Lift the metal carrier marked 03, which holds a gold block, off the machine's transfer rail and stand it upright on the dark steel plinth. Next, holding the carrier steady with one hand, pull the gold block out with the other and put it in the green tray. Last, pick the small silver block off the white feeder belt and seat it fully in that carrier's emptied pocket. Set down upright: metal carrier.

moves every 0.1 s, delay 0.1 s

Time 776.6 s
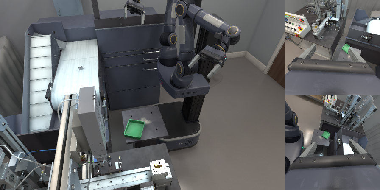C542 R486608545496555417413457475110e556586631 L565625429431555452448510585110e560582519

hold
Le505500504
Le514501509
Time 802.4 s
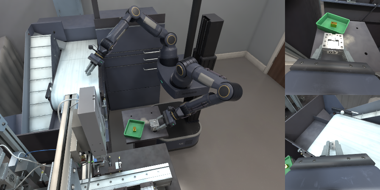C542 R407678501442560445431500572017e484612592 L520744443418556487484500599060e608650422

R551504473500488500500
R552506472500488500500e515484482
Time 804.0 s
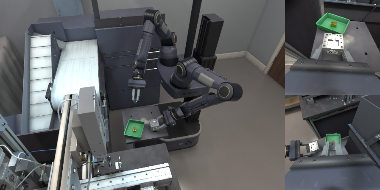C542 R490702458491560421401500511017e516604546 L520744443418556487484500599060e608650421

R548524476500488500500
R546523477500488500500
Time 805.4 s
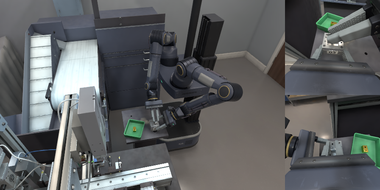C542 R520729440512560421401500485017e524626524 L520744443418556487484500599060e608650421

R500507502
R500506501
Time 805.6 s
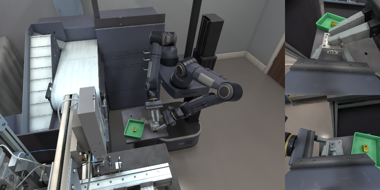C542 R520731440512560421401500485017e524627523 L520744443418556487484500599060e608650421

R500505501
R500504501
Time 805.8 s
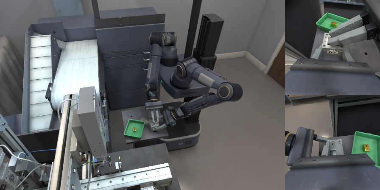C542 R520732440512560421401500485017e524628523 L520744443418556487484500599060e608650421

hold
R501501501
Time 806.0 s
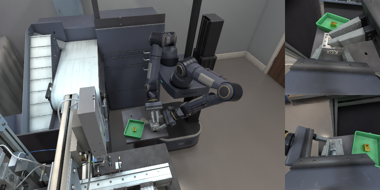C542 R520733440512560421401500485017e524629523 L520744443418556487484500599060e608650421

hold
hold
R501501501500500500519 L500501500500500500520
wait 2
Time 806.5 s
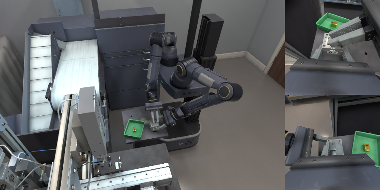C542 R520733440512560421401500485017e524629522 L520744443418556487484500599060e608650421

hold
hold
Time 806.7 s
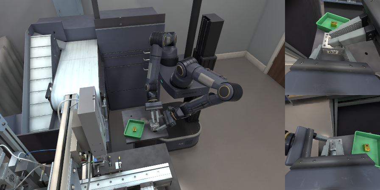C542 R520733440512560421401500485024e524629522 L520744442418556487484500599076e608650421

R500499501500500500500
R500495502 L505497502
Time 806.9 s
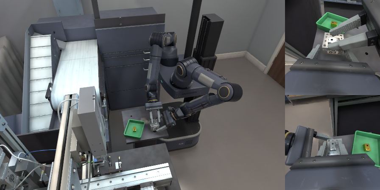C542 R520733440512560421401500485036e524629522 L520744442418556487484500599080e608650421

R500487504 L511492503
R500479509 L519487503
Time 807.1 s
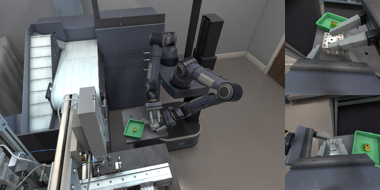C542 R520733440512560421401500485036e524629523 L521744442418556487484500599080e609650422

R499472516 L524483504
R497469524e501469519 L526478504e511465516
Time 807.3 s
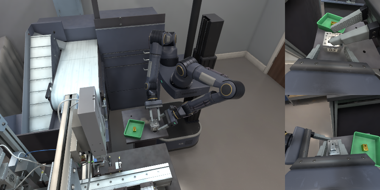C542 R520729442512560421401500485036e524625525 L524741443418556487484500599080e612646424

R496465530 L526471504e496452515
R496466532 L525467505e484443514
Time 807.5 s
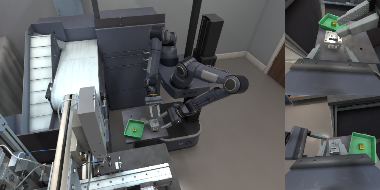C542 R519723446512560421401500485036e524619528 L529737444418556487484500599080e615640428

R496470530 L523466505e477444516
R497476524 L519470504500500500500e476453515
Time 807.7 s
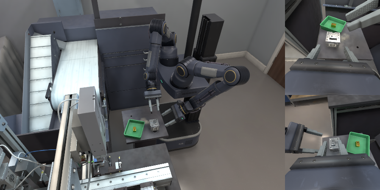C542 R518716453512560421401500485036e524611534 L535731445418556487484500599080e612628431

R498484516 L513479502e482469512
R499491509 L507488501e489484507
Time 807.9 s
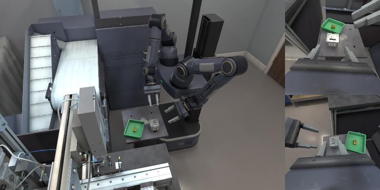C542 R518710458512560421401500485036e523606539 L539724446418556487484500599080e607618434

R500496505
hold
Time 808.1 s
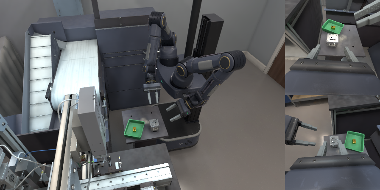C542 R517709460512560421401500485036e523604541 L541721446418556487484500599080e604614436

hold
hold
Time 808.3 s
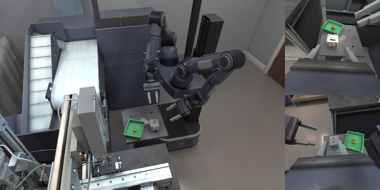C542 R517708460512560421401500485036e523604541 L541721446418556487484500599080e604614436

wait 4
L500500501
hold
